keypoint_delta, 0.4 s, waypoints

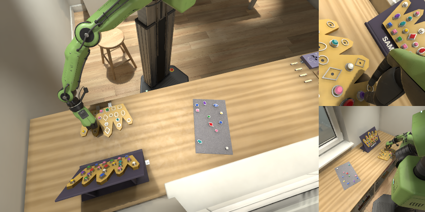R -362 835 268, -11 99 -12, 69 -1 -72, 5, tips 14 33 124, 16 62 125, 7 44 68, -10 42 60. Base. Camera 882, 0 91 42, 100 0 0

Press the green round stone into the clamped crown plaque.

R551485467511502489528495480t501493501i500506500m500499504r500499505 B500500500
